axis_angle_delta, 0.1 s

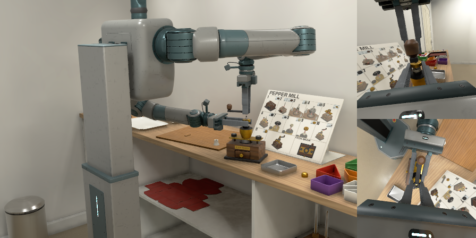R 515 -124 219, 0 0 -100, 89 45 0, 21. L 516 -129 166, 41 -91 0, -91 -41 0, 35. Base. Camera -842 -1400 607, 59 78 -22, 79 -61 -3

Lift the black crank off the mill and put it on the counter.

right position: 0.0 0.0 0.7; rotation: 0.74 0.67 -0.06 0.1; gripper: 0.9
left position: 0.0 0.0 0.0; gripper: 2.0
base: 0.0 0.0 0.0
